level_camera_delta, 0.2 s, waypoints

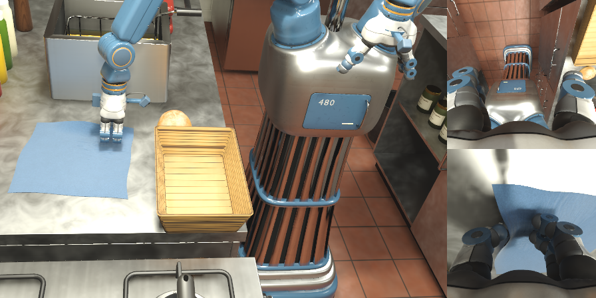R -188 800 1015, -5 99 -12, 15 -11 -98, 25, tips 0 -24 116, 15 23 117, -15 23 118. L 388 488 926, 0 100 0, -99 0 -12, 115, tips 0 72 116, 15 -71 117, -15 -71 117. Camera 825, 8 63 77, 99 -12 0

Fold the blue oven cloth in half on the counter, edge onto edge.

R502500500500501500501t500499500i500500500m500500500 L500500500
